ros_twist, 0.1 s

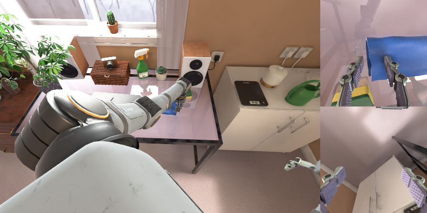R 531 -217 1016, 0 0 -100, 0 100 0, 106. L 544 394 812, 0 14 -99, -65 75 11, 43. Camera 103 53 1592, 39 43 -81, 73 -68 0

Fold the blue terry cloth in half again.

right_twist: {linear: {x: 0.001, y: -0.004, z: -0.001}, angular: {x: 0.00, y: 0.00, z: 0.00}}
right_gripper: {position: 0.106}
left_twist: {linear: {x: -0.014, y: 0.013, z: 0.001}, angular: {x: 0.03, y: 0.01, z: -0.01}}
left_gripper: {position: 0.026}
